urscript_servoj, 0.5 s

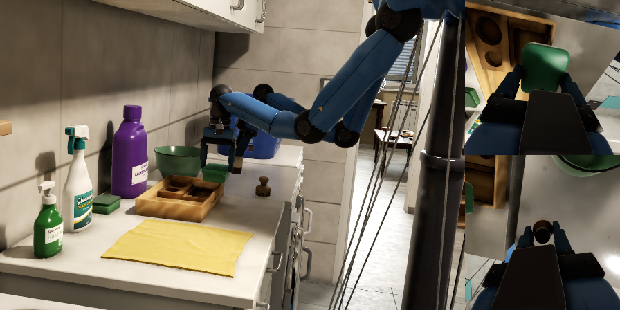R joints 6 7 109 9 -99 -26, 534 -227 139, 32 13 -94, 38 -92 1, 41. L joints -24 29 77 0 -106 -66, 561 3 126, 0 0 -100, -100 0 0, 79. Torso joints 780. Base. Camera 229 1659 479, 17 -97 -18, -98 -18 7
servoj([0.1028, 0.1293, 1.9083, 0.1622, -1.7211, -0.4478]) # right
rq_move(145) # right
servoj([-0.4176, 0.5128, 1.3435, -0.0022, -1.8561, -1.1554]) # left
rq_move(40) # left
set_torso([0.780])
set_base([0.000, 0.000, 0.0000])

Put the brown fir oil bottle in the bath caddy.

servoj([0.1036, 0.1285, 1.9104, 0.1630, -1.7221, -0.4481]) # right
rq_move(158) # right
servoj([-0.4183, 0.5125, 1.3457, -0.0026, -1.8578, -1.1549]) # left
rq_move(61) # left
set_base([0.003, 0.008, 0.0000])
